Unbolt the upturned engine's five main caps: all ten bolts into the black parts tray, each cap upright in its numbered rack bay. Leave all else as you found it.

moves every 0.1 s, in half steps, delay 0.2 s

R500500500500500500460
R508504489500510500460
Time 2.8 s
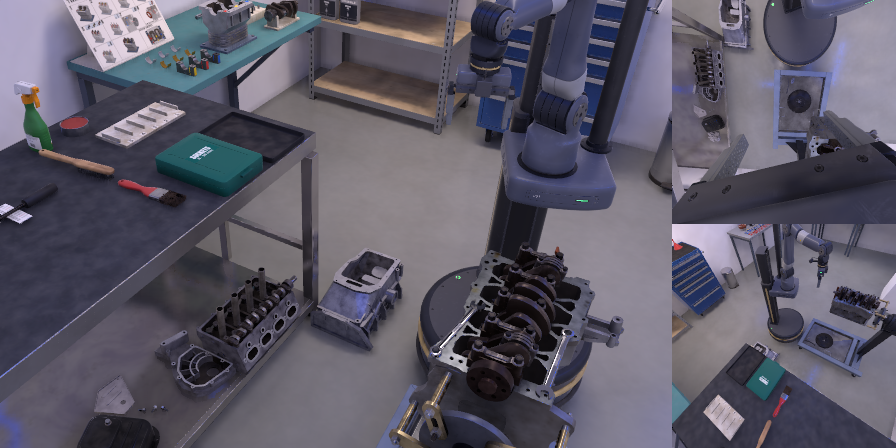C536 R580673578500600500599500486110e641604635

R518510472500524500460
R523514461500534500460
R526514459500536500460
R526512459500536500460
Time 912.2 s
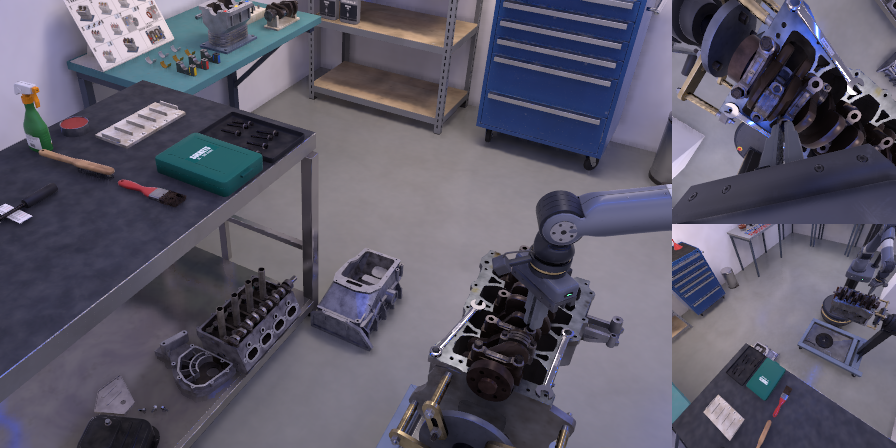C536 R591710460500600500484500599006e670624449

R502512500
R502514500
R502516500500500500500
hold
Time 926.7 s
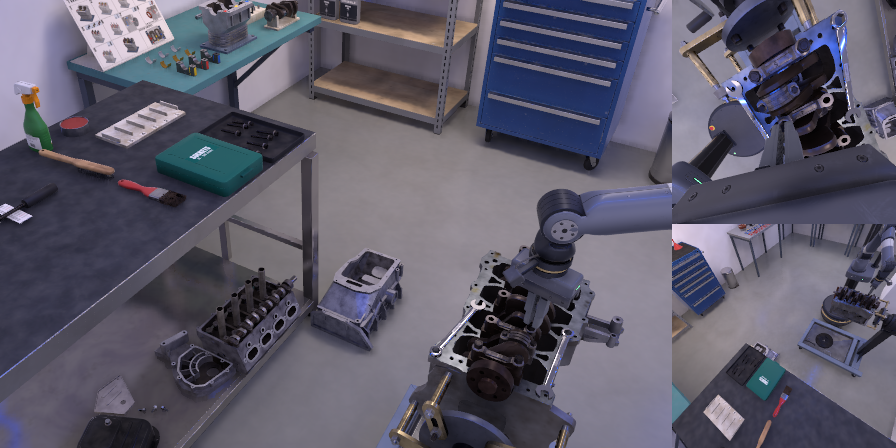C536 R591709460500600500448500585006e670624449

R504502501500564500500
R504508501500524500500
R504514501
R504516503
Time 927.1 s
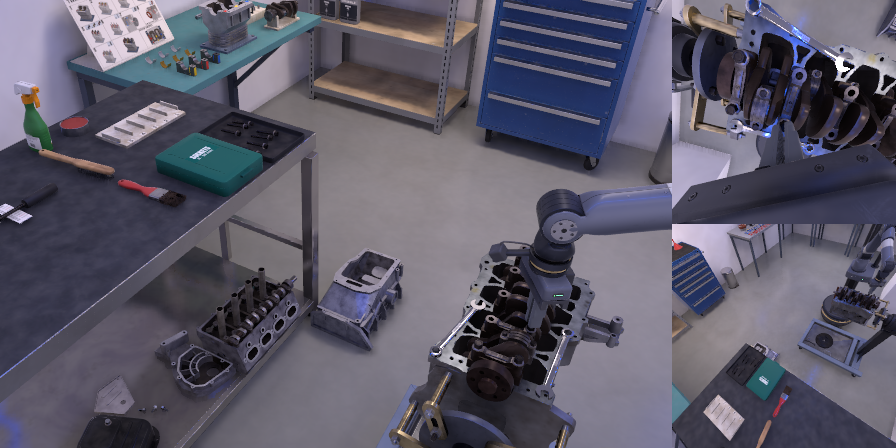C536 R591710460500600500494500600006e670624449

R504516501
hold
hold
R502516500500484498500
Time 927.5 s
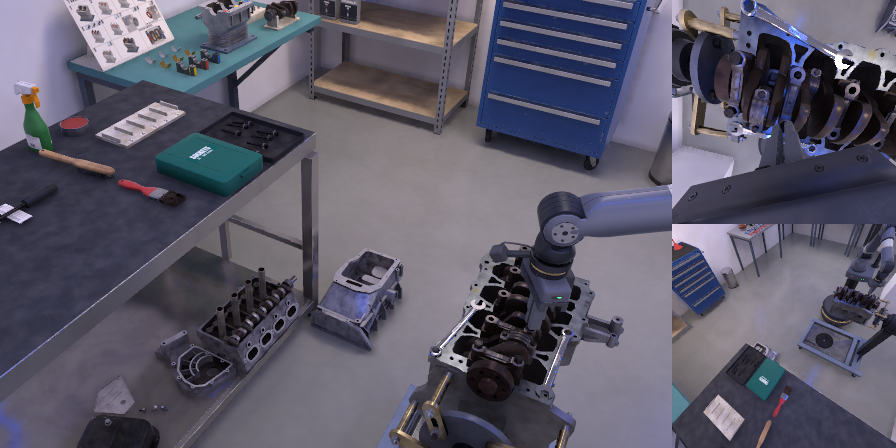C536 R591711460499600500494500600006e670624449

R502516500500464498500
R502516500498432498500
R502516500498404500500
R502516500500390500500
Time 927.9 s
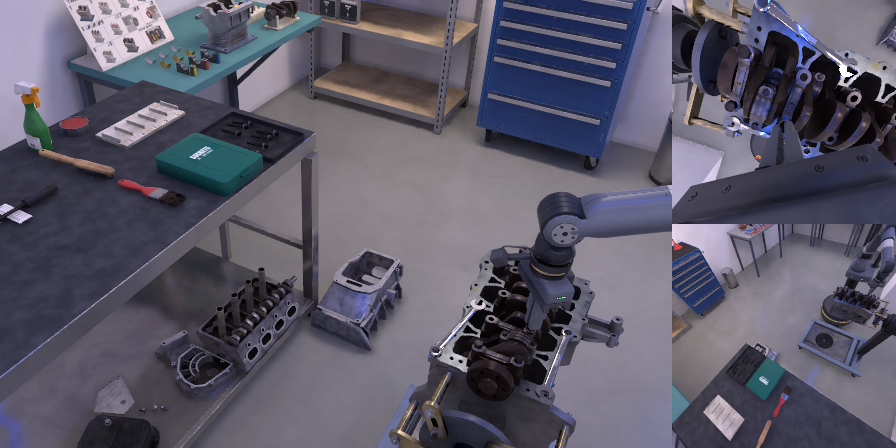C536 R591711460500600500468500595006e670624449

R502516500500388498500
R502516500500386498500
R502514500498388498500
R502514500498390498500
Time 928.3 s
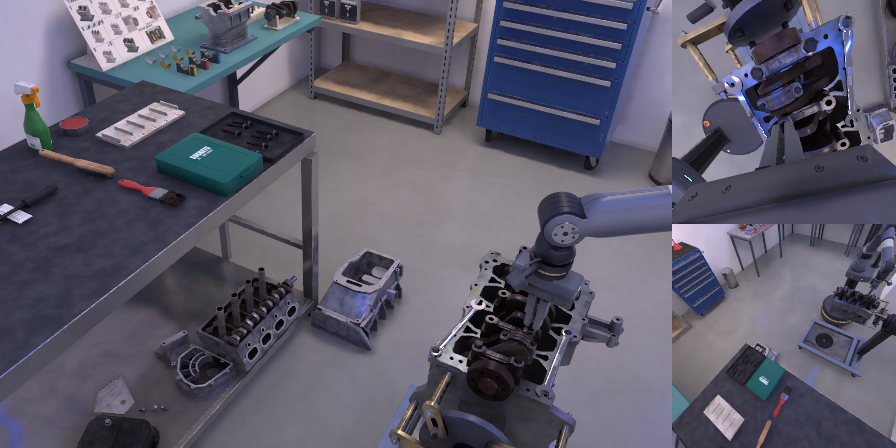C536 R591711460499600501409499542006e670624449

R502514498498388498500
R502514498500388500500
R502516498500388500500
R502514498500388498500
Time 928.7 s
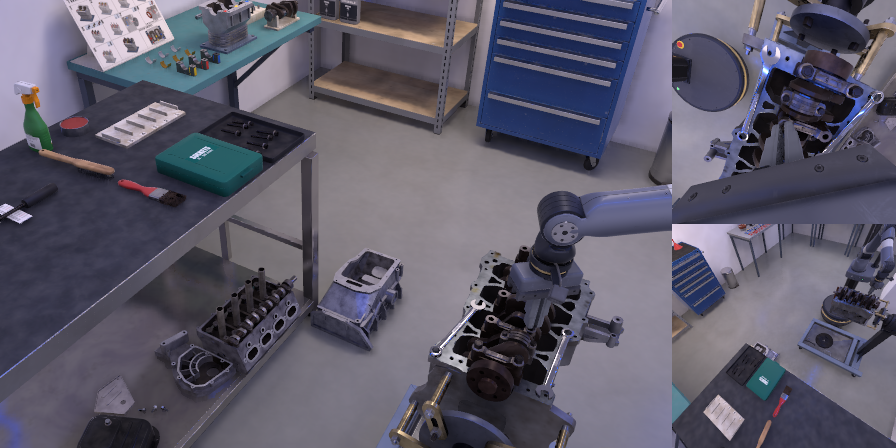C536 R591711460499600500407499463005e670624449

R502514498500388498500
R502514498500388498500
R503514496500388498500
R502514498500388498500
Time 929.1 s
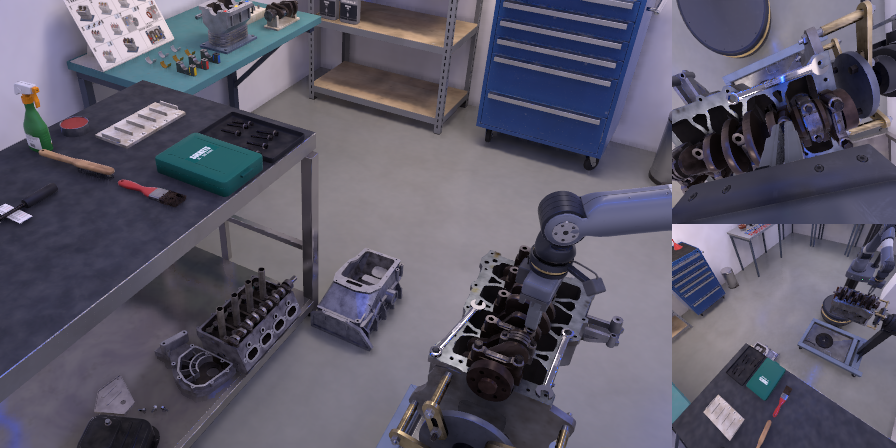C536 R591710460499600500465500406005e670624449

R502516498500388498500
R502516498500388498500
R502514498500388498500
R504514499500388498500
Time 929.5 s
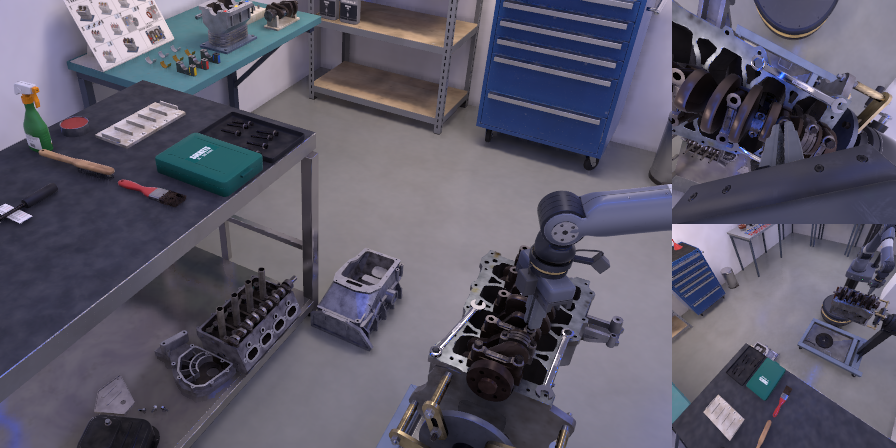C536 R591710460499600500553501415005e670624449

R504514497500386498500
R504514497500388498500
R504514497500390498500
R504514499500390498500
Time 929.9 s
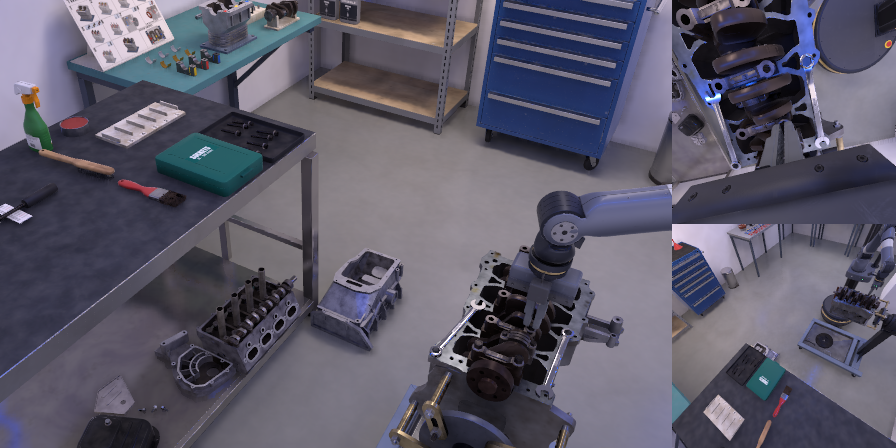C536 R591710460499600500596501472005e670624449

R504514499498390498500
R504516499498388498500
R504516499500388500500
R504516499500386500500
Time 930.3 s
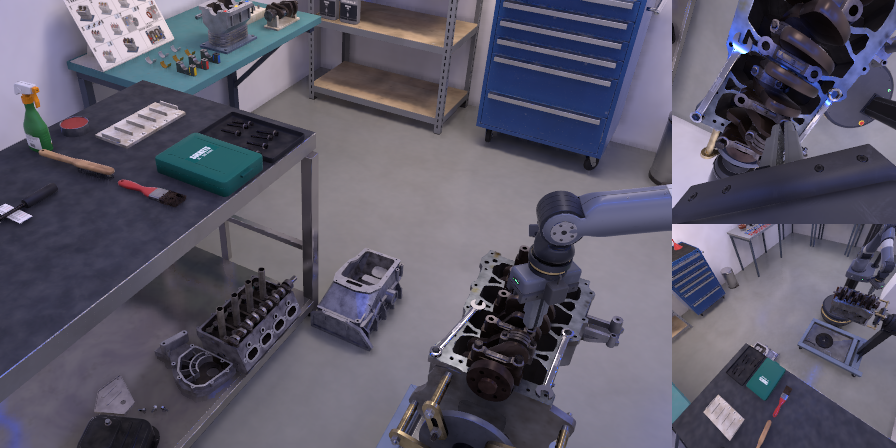C536 R591710460500600500587500550005e670624449

R502516498500394498500
R502516498500434498500
hold
hold
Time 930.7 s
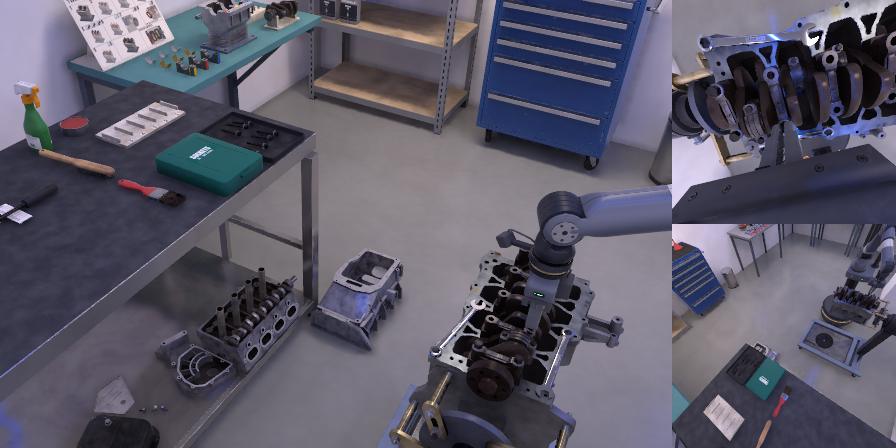C536 R591710460500600501535500594005e670624449

hold
R502502500
R502492500
R502490500498514500500
R502492500500534500500
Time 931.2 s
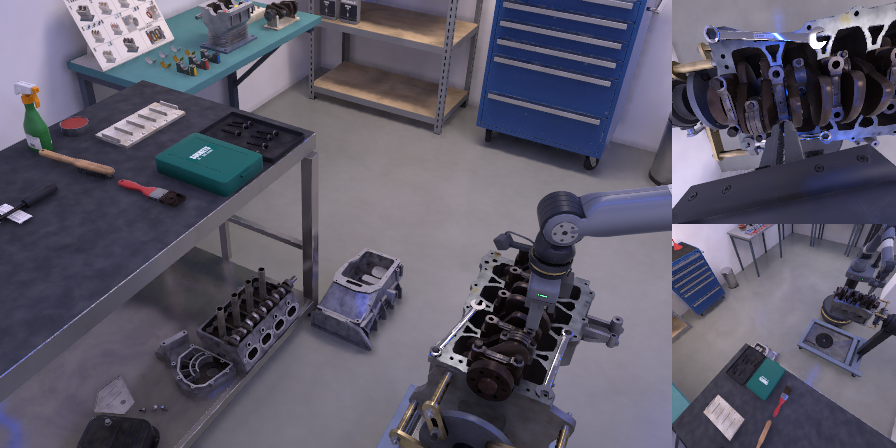C536 R591710460500600500534500594006e670624449

R504498501500566500500
R504498501500594500500
R504498503500606500500
R502500502500608500500
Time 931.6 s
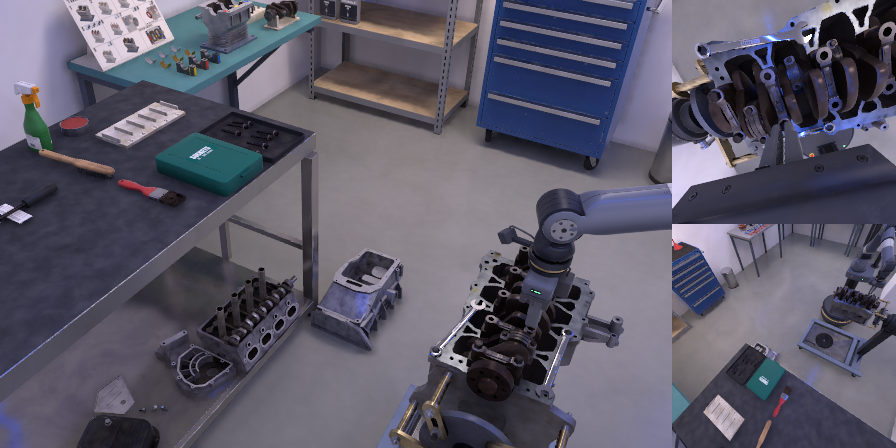C536 R591709460500600500565500576006e670624449

R502500500500610500500
R502498500500608500500
R504498501500610500500
R502498500500610500500
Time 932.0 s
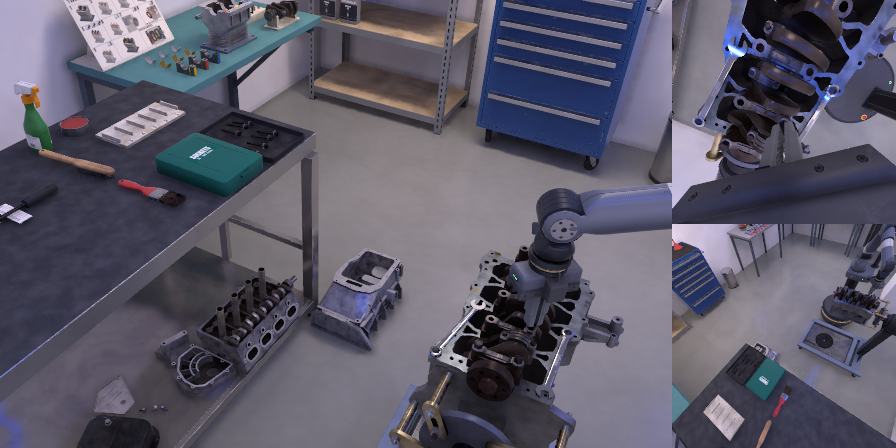C536 R591709460500600500600500505006e670624449

R502498500500610500500
R502498500500608500500
R504498501500610500500
R502498500500608500500
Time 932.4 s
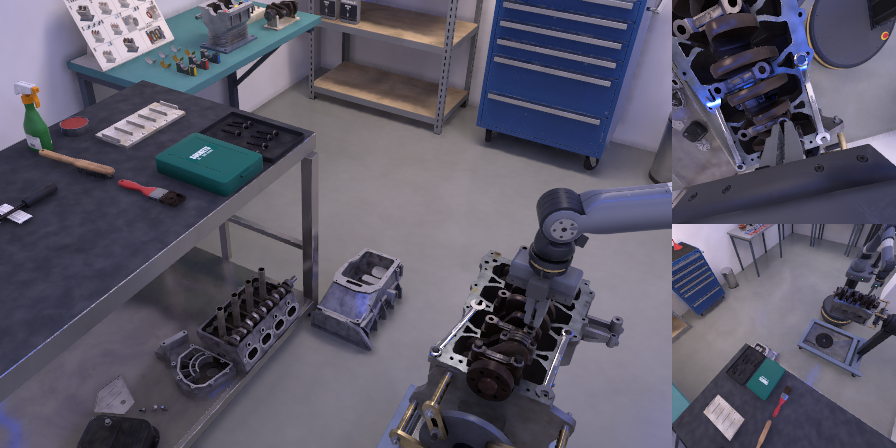C536 R591709460500600500571500430006e670624449

R502498500500610500500
R504500501500610500500
R504500501500610500500
R502498500500610500500
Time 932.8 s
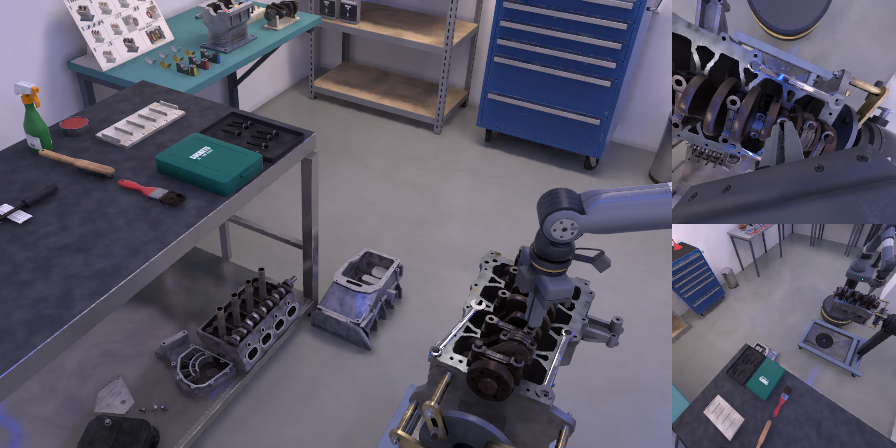C536 R591709460500600500498500400006e670623449

R502498500500610500500
R502500500500610500500
R504500501500608500500
R502498500500610500500
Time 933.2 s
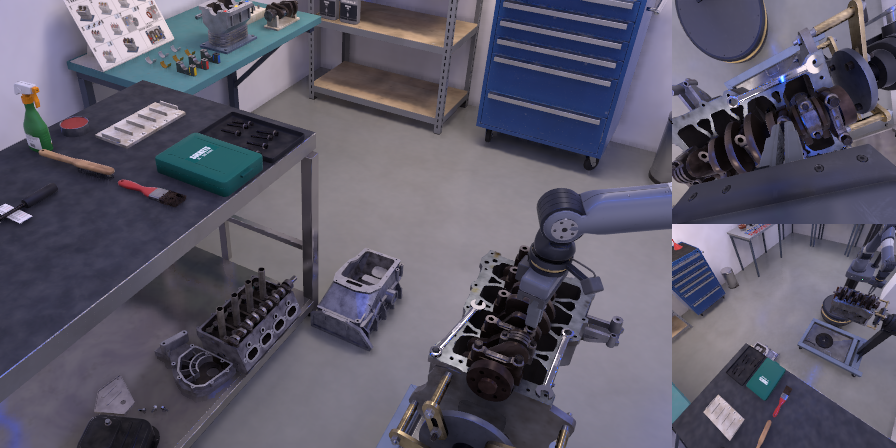C536 R591709460500600500425500433006e670624449

R502498500500610500500
R502498500500610500500
R502498500500610500500
R502498500500610502500
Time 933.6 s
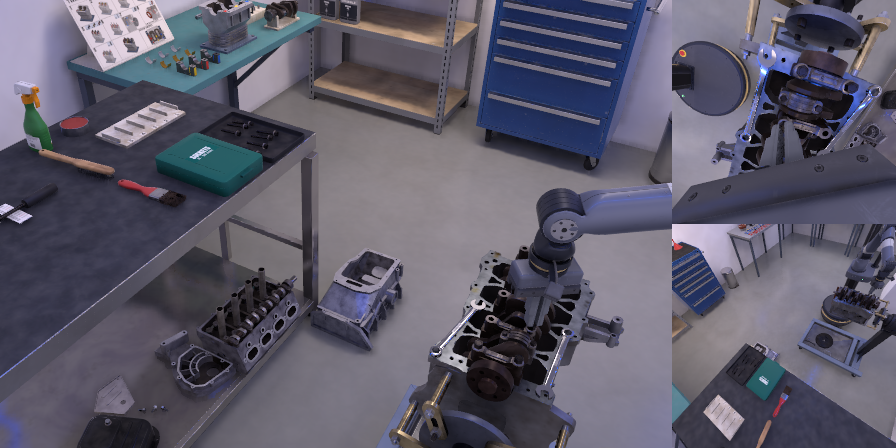C536 R591709459501600500400501509006e670624449

R504498501500610500500
R504498503500610500500
R502500502502608500500
R504500503502602500500
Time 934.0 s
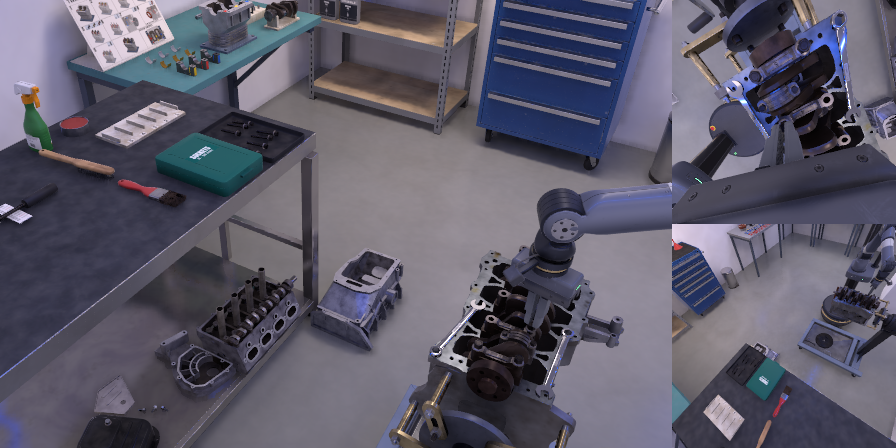C536 R591709459500600500439501579006e670624449

R504504501500566500500
R502508500
R502512500
R504514501
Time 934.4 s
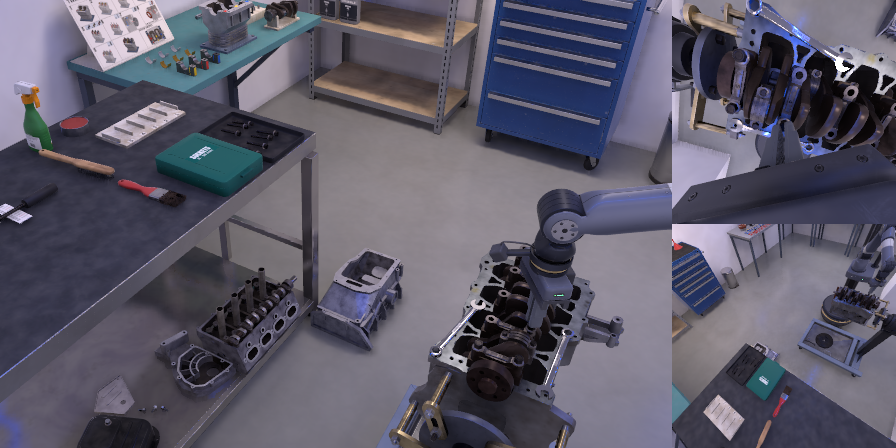C536 R591710460500600500494500600006e670624449

R504514501
hold
hold
R502516500500484498500
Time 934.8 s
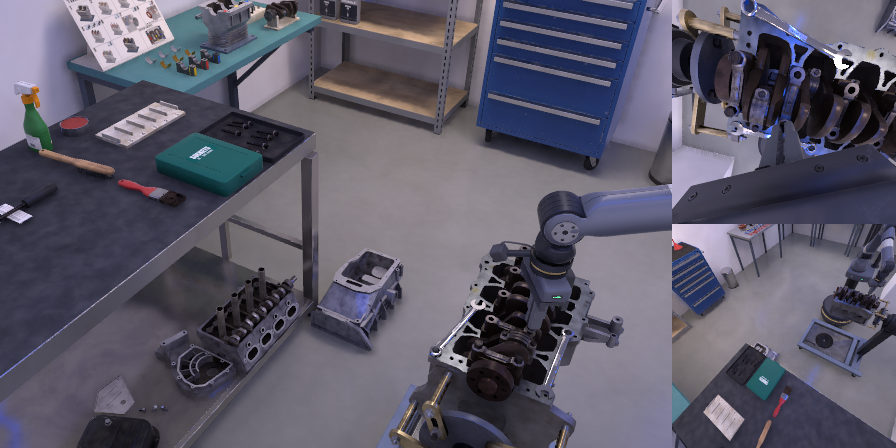C536 R591710460499600500494500600006e670624449

R502516500500464498500
R502516500500432500500
R502514500500404500500
R502514500500392498500
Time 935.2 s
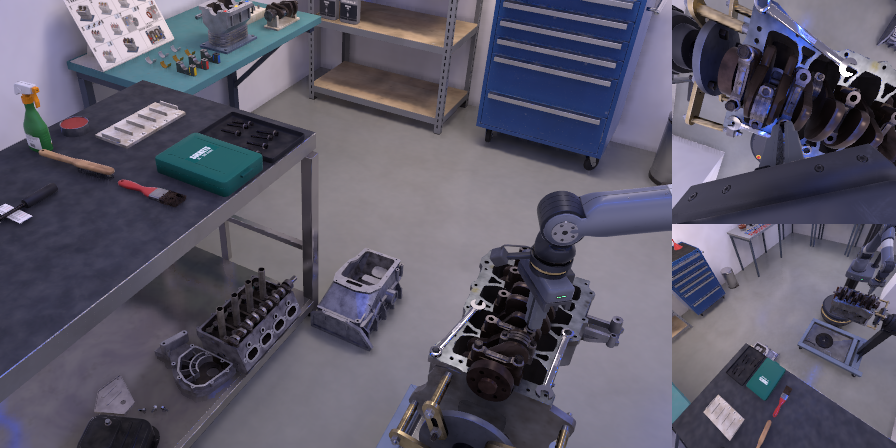C536 R591710460499600500459499591006e670624449

R502514500500388498500
R502514500500386498500
R500514498500388500500
R500516498498390500500
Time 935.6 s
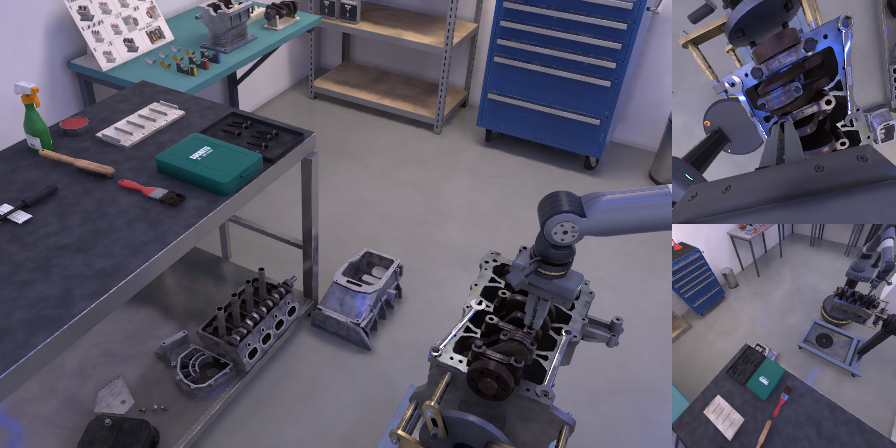C536 R591710460500600500409500542006e670624449

R500516498498388498500
R500516498500386498500
R502516498500388500500
R502516498498388500500
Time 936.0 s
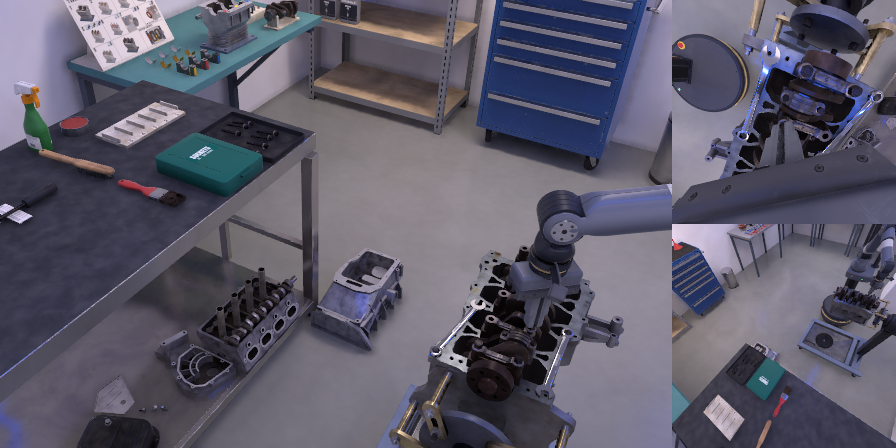C536 R591710460500600500407500462006e670624449

R502516498498388498500
R503516496500388498500
R503514496500386500500
R503514496498388500500
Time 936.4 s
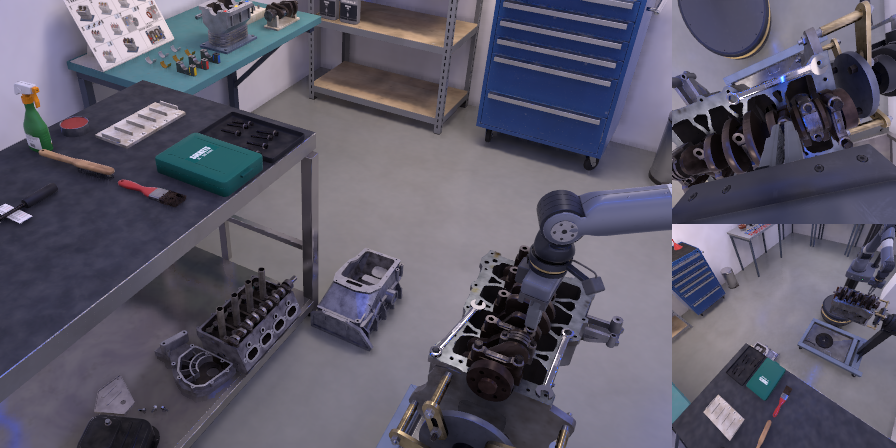C536 R591710460500600500464500407006e670624449

R504514499498390498500
R504516499500388498500
R504516497500388498500
R504516499500388498500
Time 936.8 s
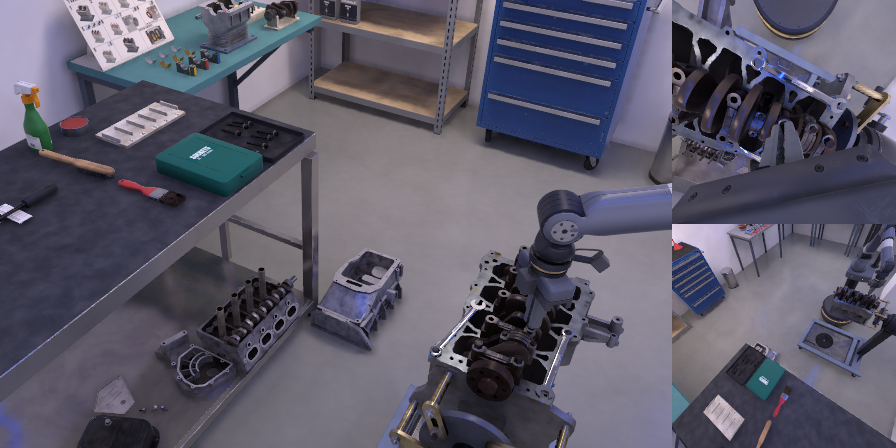C536 R591710460499600500544500410006e670624449

R504514499500386498500
R504514499500388498500
R504514499500388498500
R504516499500388498500
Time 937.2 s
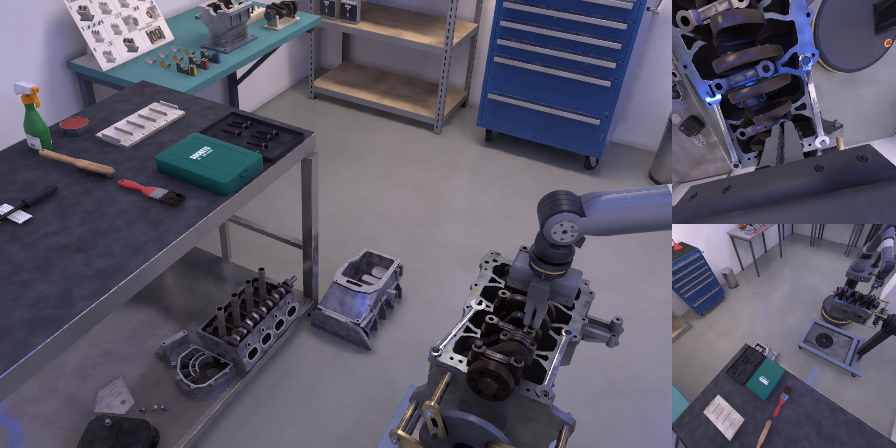C536 R591710460500600500598500480005e670624449

R504516501500386498500
R502516500498388498500
R502516498498388498500
R502514500500388500500
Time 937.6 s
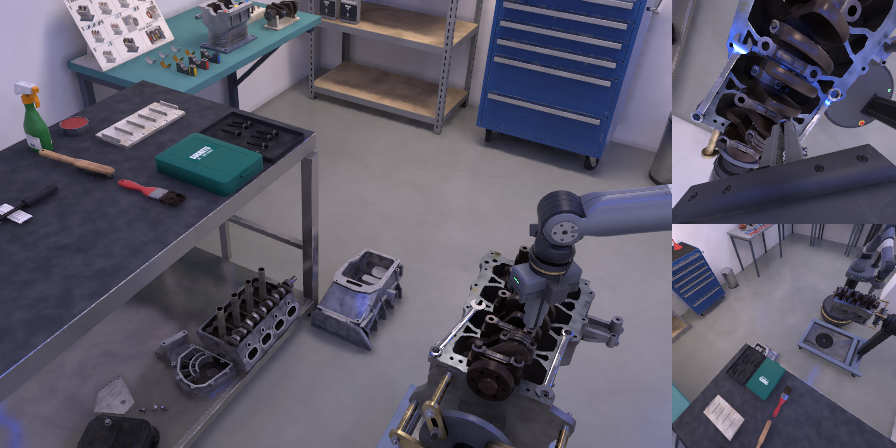C536 R591710460500600500581500559005e670624449

R502514500500396500500
R502514500500434500500
hold
hold
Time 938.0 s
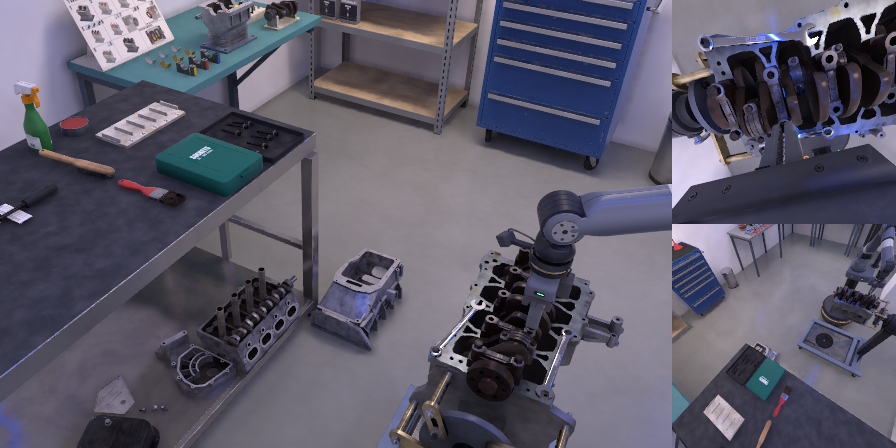C536 R591710460499600500534500594005e670624449

hold
R502502500
R502492500
R502490500500514500500
R502492500500534500500
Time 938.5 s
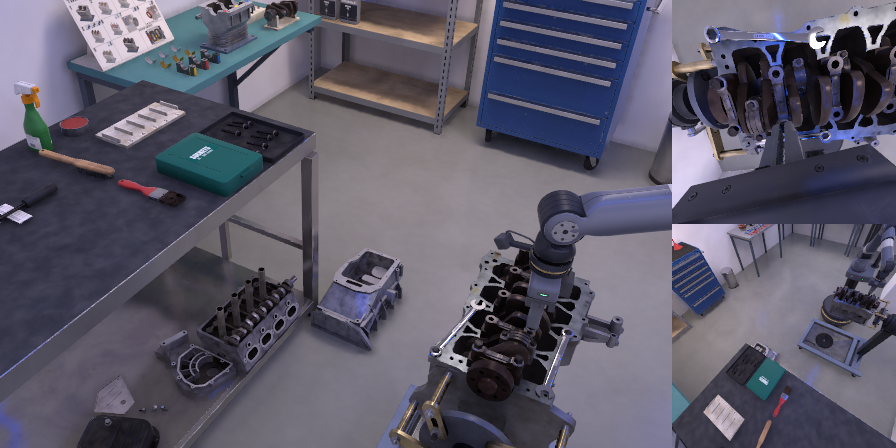C536 R591710460500600500534500594006e670624449

R502498500500566500500
R502500500500594500500
R504498501500606500500
R504498501500610500500
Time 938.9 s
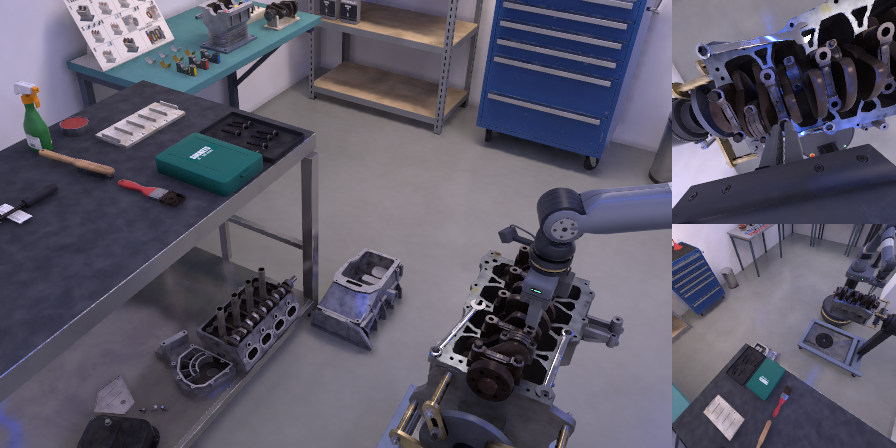C536 R591709460500600500565500576006e670624449

R502498500500608500500
R502500500500608500500
R502498500500608500500
R504498503500610500500
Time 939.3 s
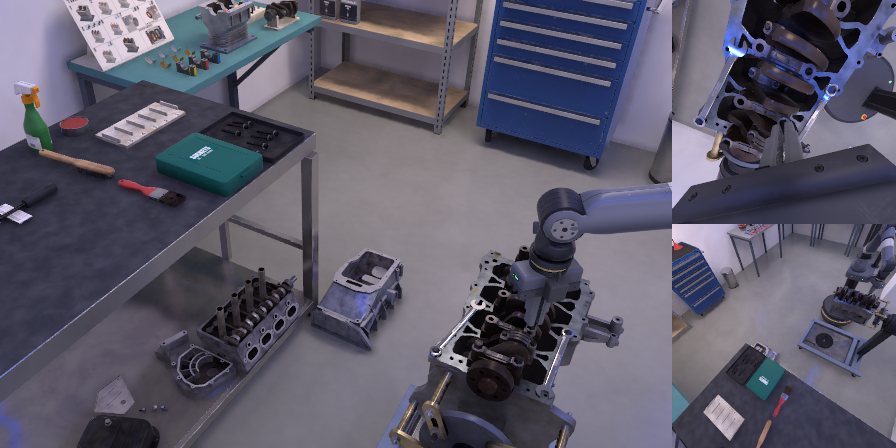C536 R591709460500600500600500505006e670624449

R502498500500610500500
R502500500500612500500
R502500500500610500500
R502500500500608500500
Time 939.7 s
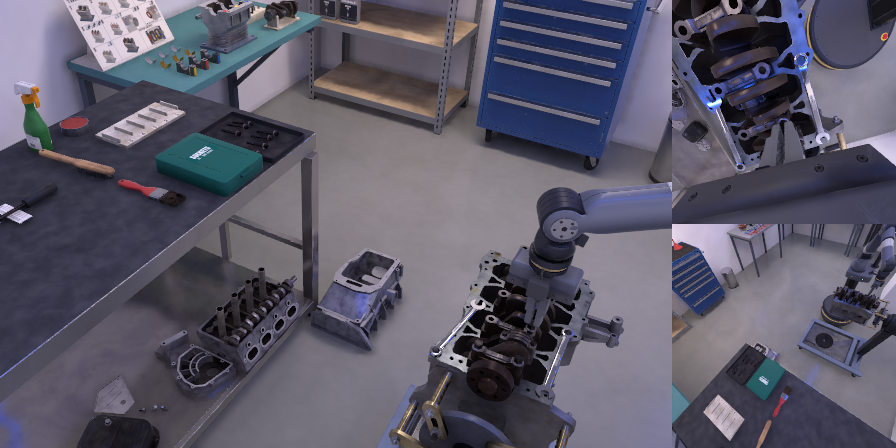C536 R591709460500600500571500430006e670624449

R502498500500610500500
R502498500500610500500
R504498501500610500500
R502498500500608500500
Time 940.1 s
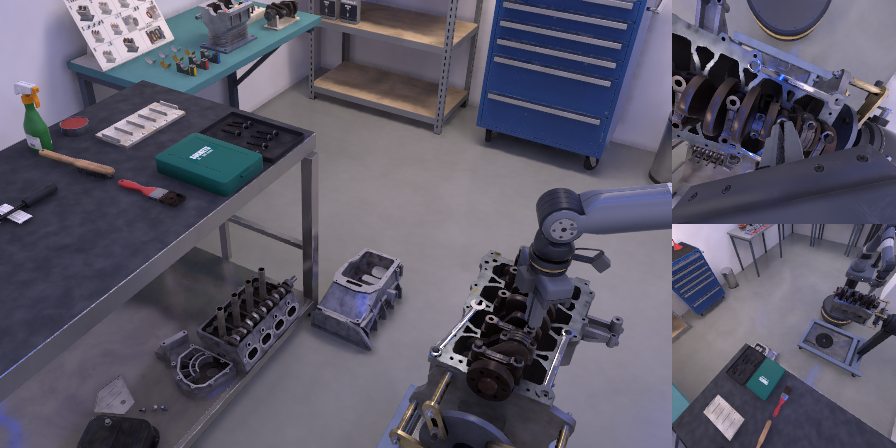C536 R591709459500600500498500400006e670624449

R502498500500610500500
R502500502500610500500
R504500503500610500500
R504498503502610500500
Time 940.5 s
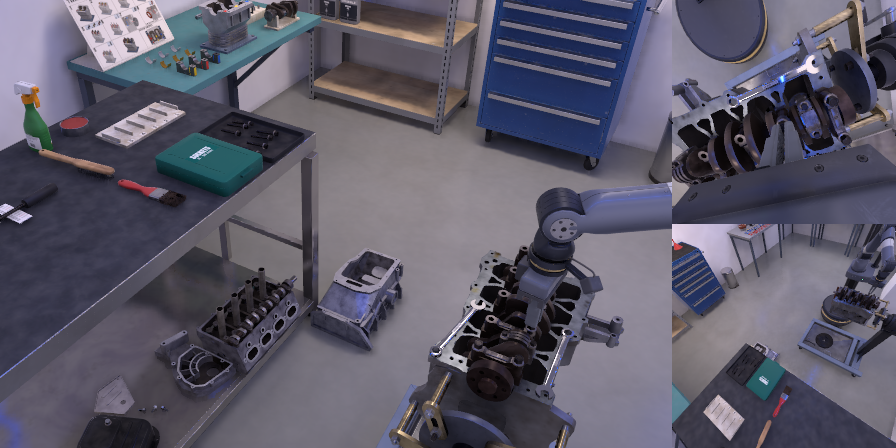C536 R591709459501600500425500433006e670624449

R504498501502608500500
R502498500500608502500
R502498500500608502500
R502498500500610500500
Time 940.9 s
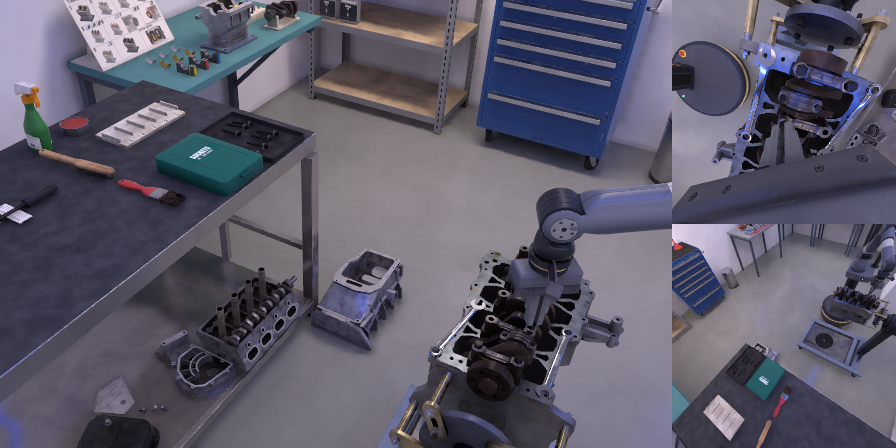C536 R591709460500600500400500509006e670623449

R502498500500608500500
R502498500500610500500
R504498501500610500500
R504498501500600500500
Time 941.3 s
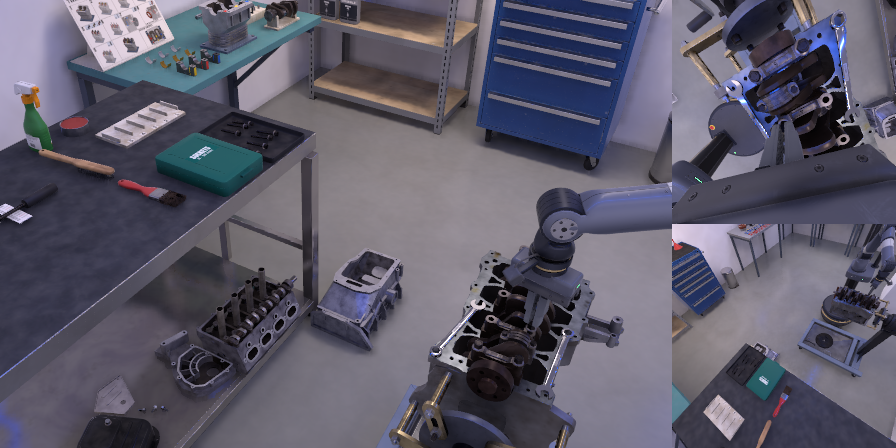C536 R591709460500600500448500585006e670624449

R502502500500566500500
R502508500
R502514500
R504514501
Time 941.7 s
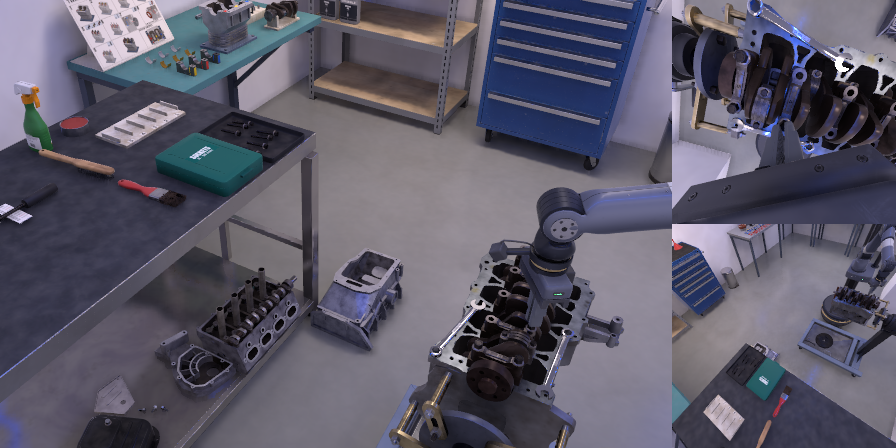C536 R591709460500600500494500600006e670624449

R502514500
R502514500500500500500
hold
hold
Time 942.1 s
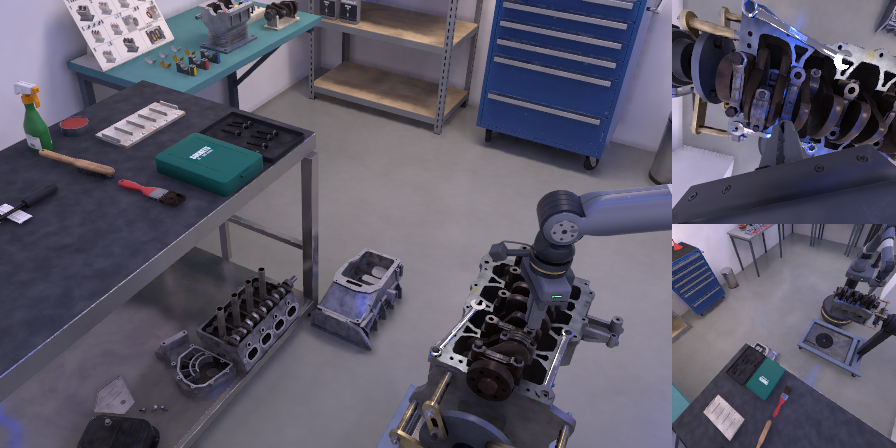C536 R591710460500600500494500600006e670624449

R504514501500484498500
R504514501500462498500
R504514501498432500500
R504514501498404500500
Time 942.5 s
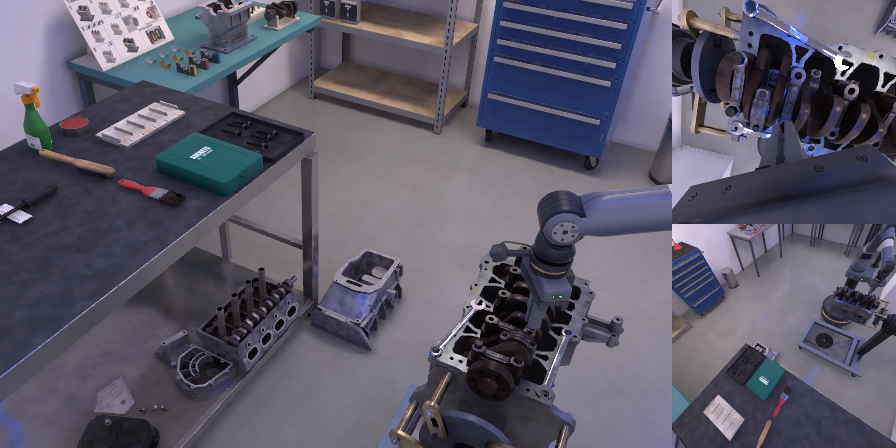C536 R591710460500600501486499599006e670624449

R502514500500392498500
R502514500500390498500
R502514500498388498500
R502514500498388500500
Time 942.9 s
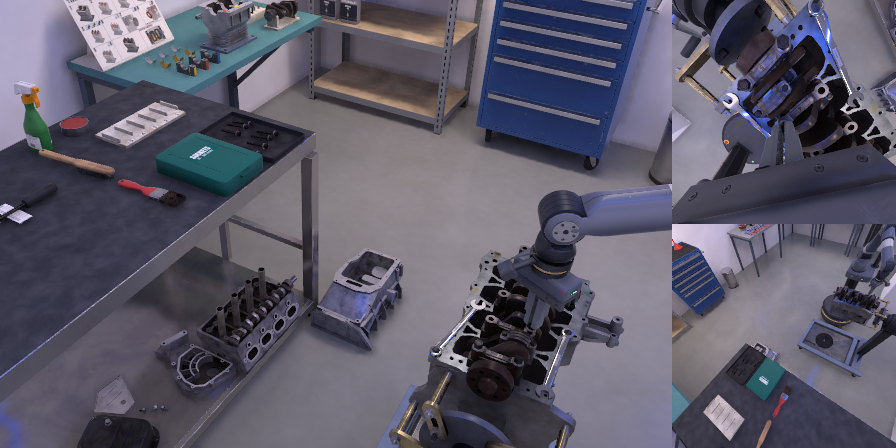C536 R591710460500600501426499568006e670624449

R502514500500388500500
R502516500500388500500
R500516500500388498500
R500516500500386498500
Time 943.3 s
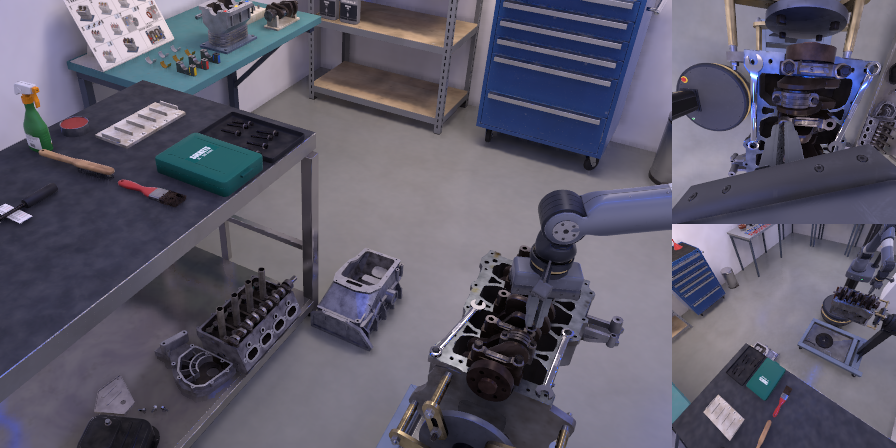C536 R591710460499600500400499492005e671623449

R500516500500388498500
R500516500500388498500
R500516498500390498500
R500516498498388500500
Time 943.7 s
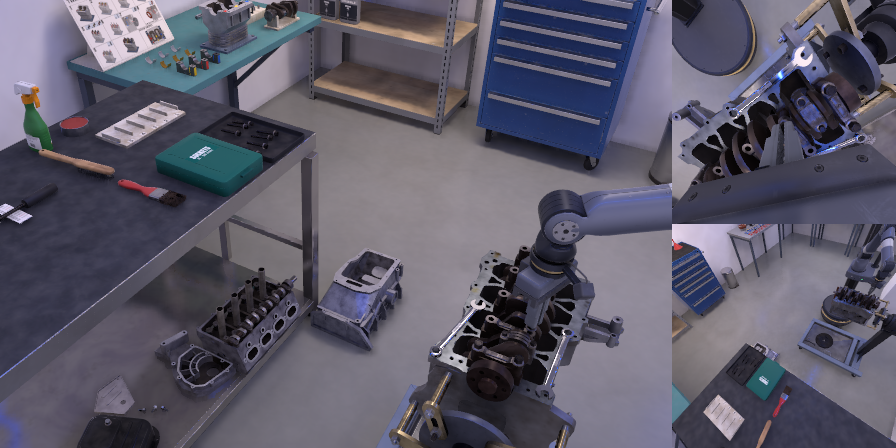C536 R591710460500600500438500422005e670624449

R500514498498386500500
R502514498500386500500
R503514496500388498500
R503514496500388498500
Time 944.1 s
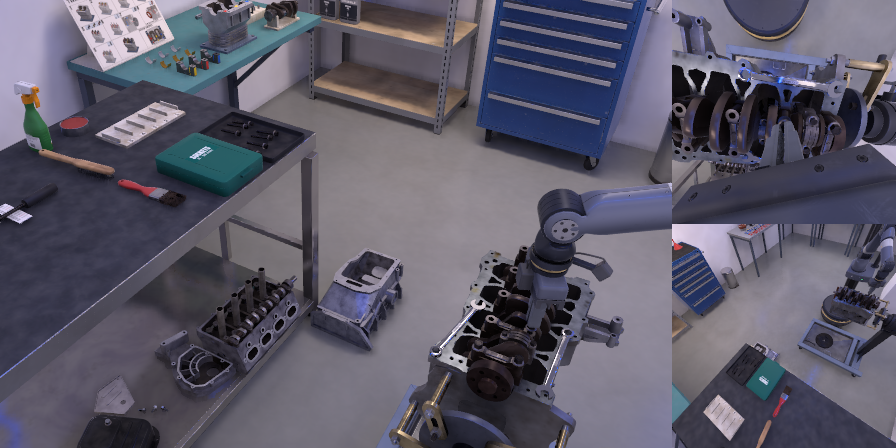C536 R591710460499600500525500403005e670624449

R503514496500388500500
R503516496500388500500
R503516496500388498500
R503516496500388498500
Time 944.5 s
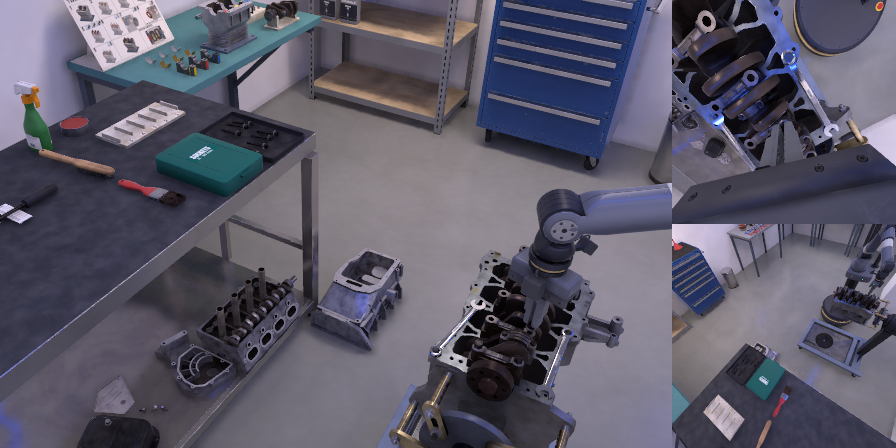C536 R591710460499600500582501443005e670624449

R504514497498388500500
R504514497498386500500
R504514499500388498500
R504516499500388498500
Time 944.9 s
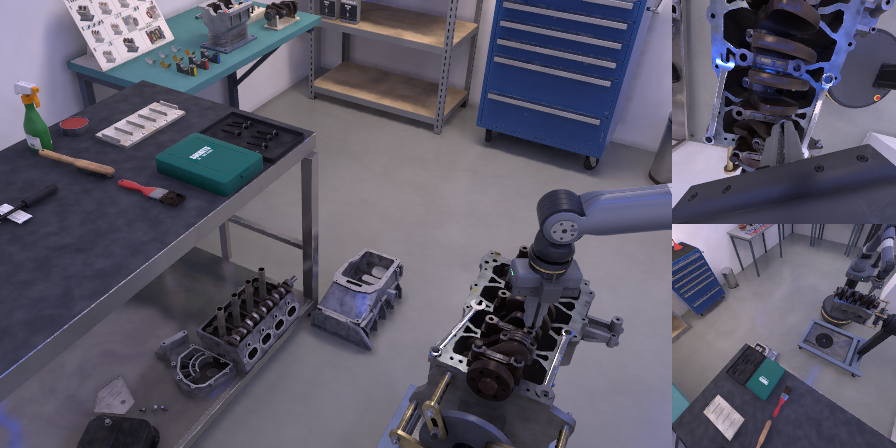C536 R591710460499600500598501522005e670624449

R504516499500388500500
R504516499498396500500
R504516499498434498500
R504516501500476498500
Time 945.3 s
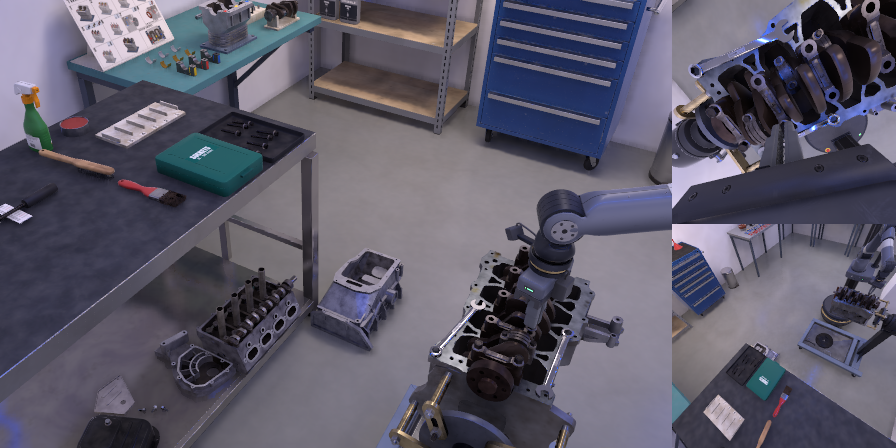C536 R591710460499600500551500586005e670624449

hold
hold
R504504501
R504492501498502498500
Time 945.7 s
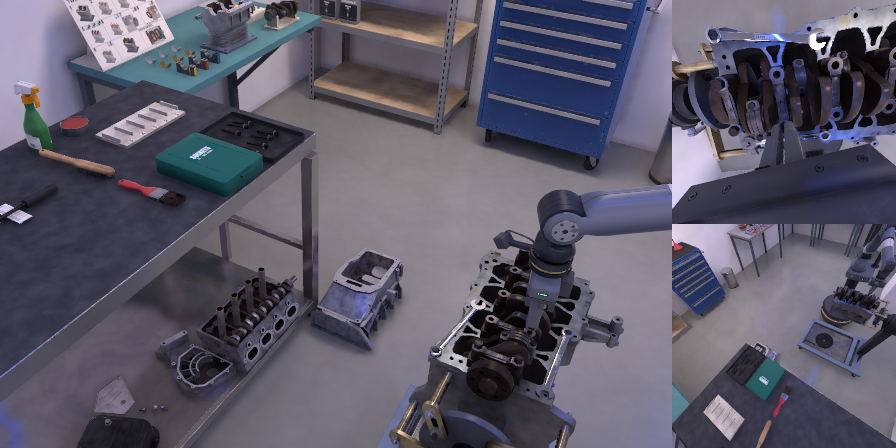C536 R591710460499600501534500594006e670624449

R504490501498514500500
R502492500500534502500
R502498500500566500500
R502498500500592500500
